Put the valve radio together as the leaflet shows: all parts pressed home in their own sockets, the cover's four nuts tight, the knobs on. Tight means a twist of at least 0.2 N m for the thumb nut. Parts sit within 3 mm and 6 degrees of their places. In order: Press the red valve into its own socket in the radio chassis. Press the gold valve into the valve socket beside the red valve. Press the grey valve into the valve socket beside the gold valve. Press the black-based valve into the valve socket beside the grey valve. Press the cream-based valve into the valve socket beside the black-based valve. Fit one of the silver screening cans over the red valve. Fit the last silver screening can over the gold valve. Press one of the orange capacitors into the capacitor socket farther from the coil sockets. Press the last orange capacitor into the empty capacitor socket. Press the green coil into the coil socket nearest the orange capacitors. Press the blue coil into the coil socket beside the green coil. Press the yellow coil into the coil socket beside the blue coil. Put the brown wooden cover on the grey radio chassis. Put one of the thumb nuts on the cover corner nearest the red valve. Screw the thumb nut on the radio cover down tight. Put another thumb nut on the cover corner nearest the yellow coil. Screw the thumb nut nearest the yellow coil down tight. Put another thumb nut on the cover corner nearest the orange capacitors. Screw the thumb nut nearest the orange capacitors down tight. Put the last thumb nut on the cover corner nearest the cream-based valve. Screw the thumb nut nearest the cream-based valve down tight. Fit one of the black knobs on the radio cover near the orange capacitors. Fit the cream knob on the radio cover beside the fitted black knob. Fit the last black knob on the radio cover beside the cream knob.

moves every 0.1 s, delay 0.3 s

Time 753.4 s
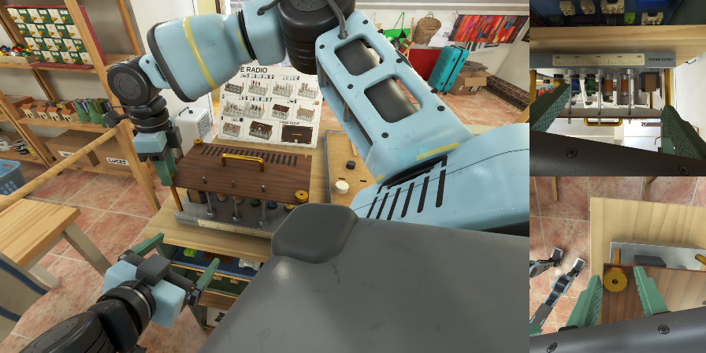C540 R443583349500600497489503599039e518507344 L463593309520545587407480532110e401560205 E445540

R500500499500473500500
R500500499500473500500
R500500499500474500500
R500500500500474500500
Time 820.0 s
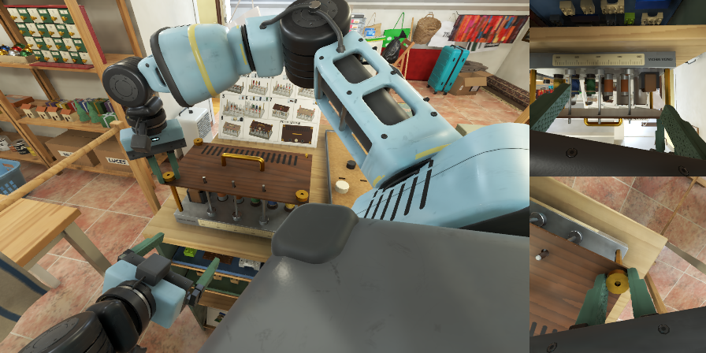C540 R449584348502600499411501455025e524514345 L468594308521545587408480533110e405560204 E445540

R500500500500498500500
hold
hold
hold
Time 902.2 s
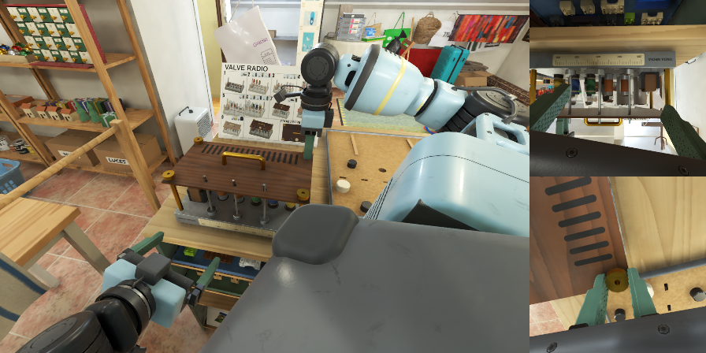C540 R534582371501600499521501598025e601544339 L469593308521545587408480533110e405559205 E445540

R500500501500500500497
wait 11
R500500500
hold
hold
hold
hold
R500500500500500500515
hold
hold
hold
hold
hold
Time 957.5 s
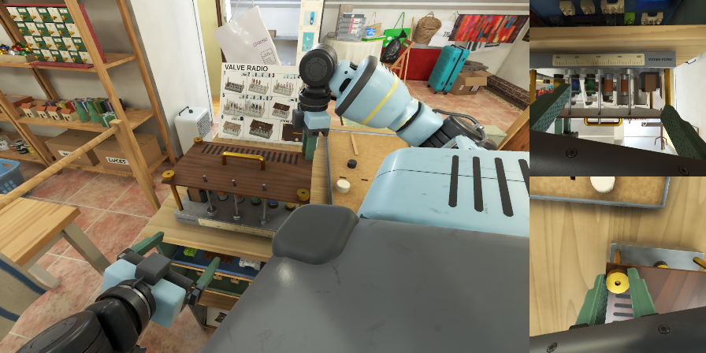C540 R534582371502600500511500401025e597557341 L469593308521545587408480533110e405559204 E445540

R500500500500518500500
R500500500500514500500
R500500500500514500500
R500500500500514500500
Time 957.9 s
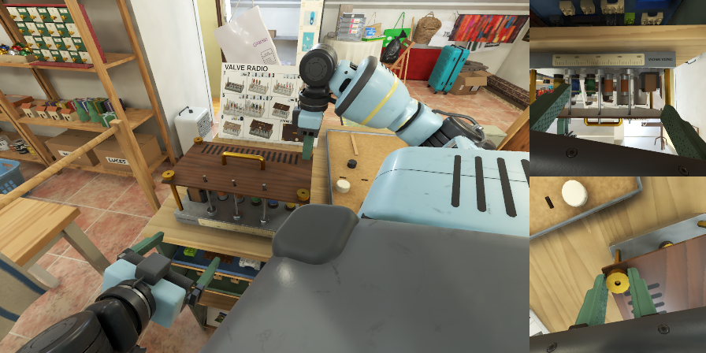C540 R534582371502600500466500406025e597558341 L469593308521545587408480533110e405559204 E445540

R500500500500514500500
R500500500500514500500
R500500500500514500500
R500500500500496500500
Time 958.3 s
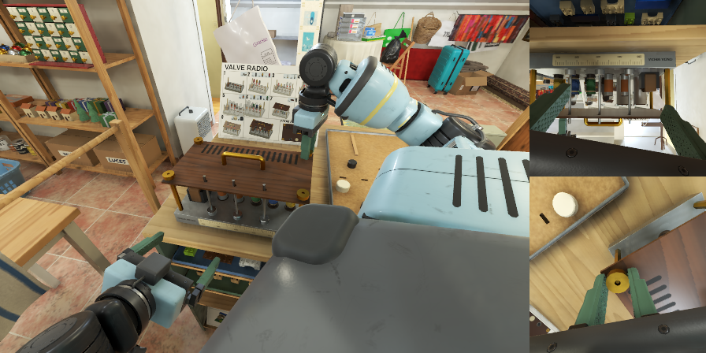C540 R534582371502600500447500415026e597558341 L469593308521545587408480533110e405559204 E445540

hold
hold
hold
R500500500500500500500
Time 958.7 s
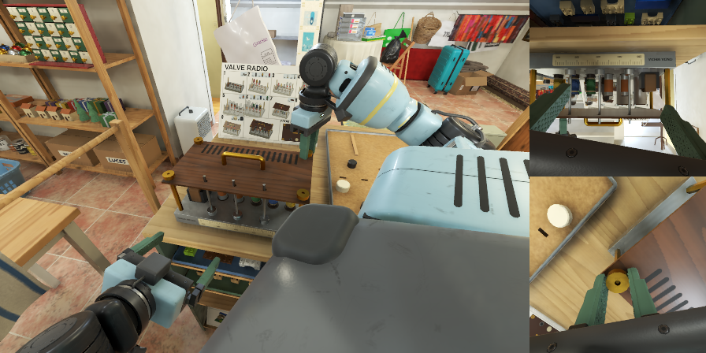C540 R534582371501600499438500421026e597558341 L469593308521545587408480533110e405559204 E445540

R500500500500500500514
hold
hold
hold
hold
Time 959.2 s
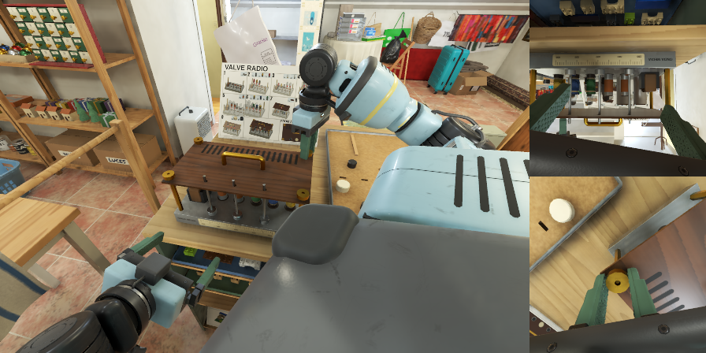C540 R534582371502600499441500419029e597558341 L469593308521545587408480533110e405559204 E445540

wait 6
R500500500500496500500
R500500500500485500500
R500500500500474500500
R500500500500469500500
R500500500500469500500
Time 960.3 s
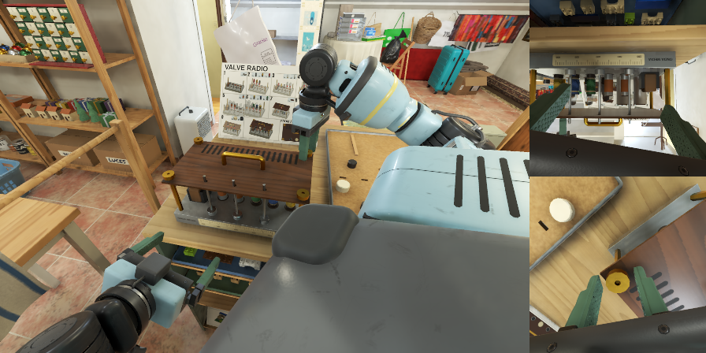C540 R534582371501600499443500418039e597558341 L469593308521545587408480533110e405559204 E445540

R500500500500469500500
R500500500499473500500
R500500500499484500500
hold
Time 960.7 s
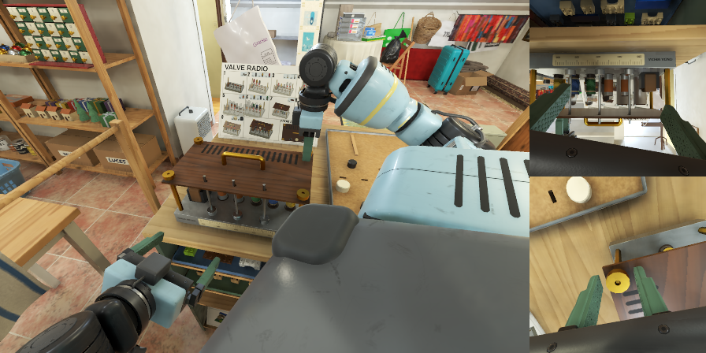C540 R534582371502600500482500402039e597558341 L469593308521545587408480533110e405559204 E445540

hold
hold
hold
hold
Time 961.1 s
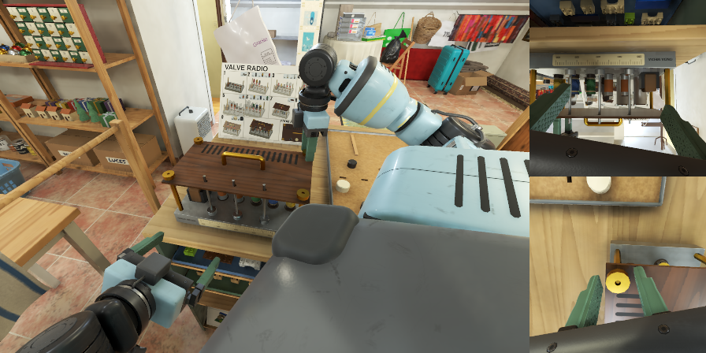C540 R534582371502600500508499400039e596558341 L469593308521545587408480533110e405559204 E445540

hold
R501500500500500500493
hold
R500500500500500500493
hold
R500500500500500500493
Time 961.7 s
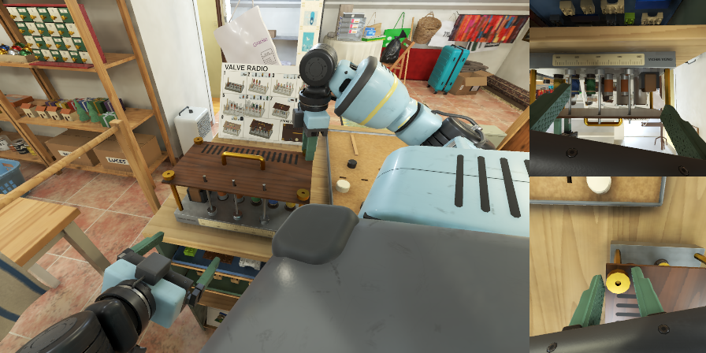C540 R534582371502600500507499400032e597558341 L469593308521545587408480533110e405559204 E445540

hold
hold
hold
R500500501500500500493
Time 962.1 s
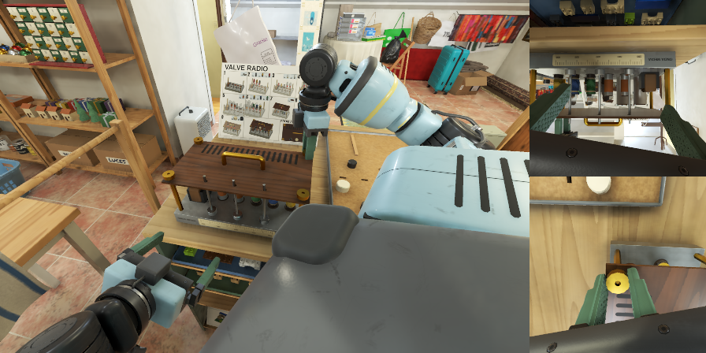C540 R534582371502600499507499400025e597558341 L469593308521545587408480533110e405559204 E445540

hold
hold
R500500500
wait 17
R500500500500502500500
R500500500500506500500
R500500500500510500500
R500500500500510500500
R500500500501508500500
R500500500501506500500
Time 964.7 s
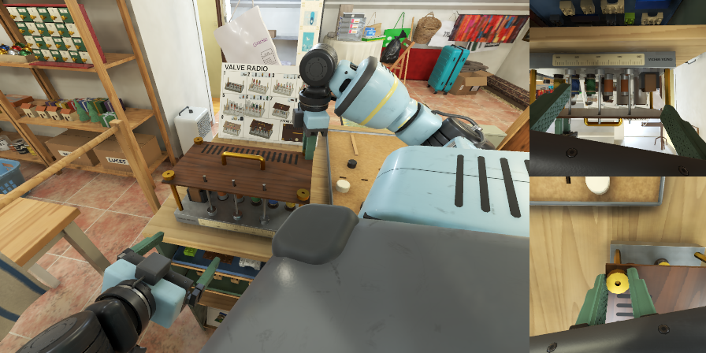C540 R534582371501600500504500400024e597558341 L469593308521545587408480533110e405559204 E445540

R500500500500505500500
R500500500500504500500
R500500500500504500500
R500500500500505500500
